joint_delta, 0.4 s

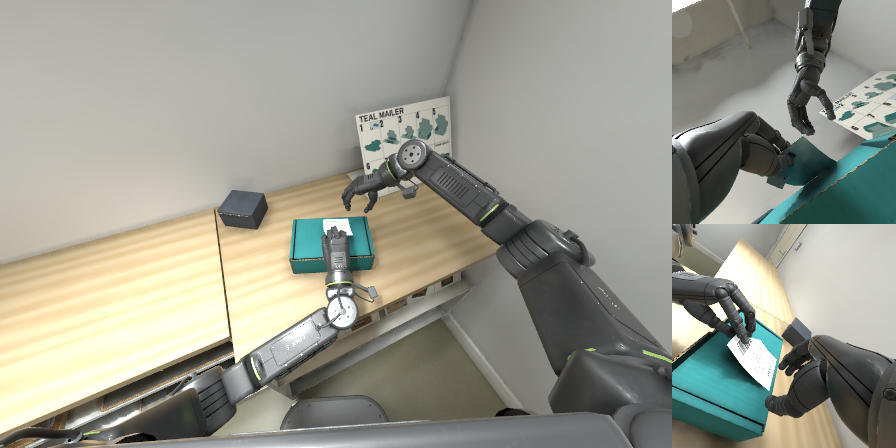R joints 65 33 -60 76 99 -68 -50, 582 -89 1005, 2 15 -99, 14 98 15, 37, tips 13 15 104, 17 64 105, 4 64 105, -11 65 102, -23 67 92. L joints 16 8 -61 98 -85 -64 88, 511 -33 978, 93 3 -38, -38 -1 -93, 0, tips 11 -36 104, 18 -43 106, 1 -44 104, -10 -39 100, -23 -40 91. Torso joints 775. Base. Head -3 48. Camera 133 -5 1444, 67 -3 -74, -5 -100 0

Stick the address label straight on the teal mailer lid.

R527412448450441482519501t500500500i500500500m500500500r500500500l500501500 L495501495491489496514500t501476488i498518490m503509494r500500500l500499500 B500500500 E499500
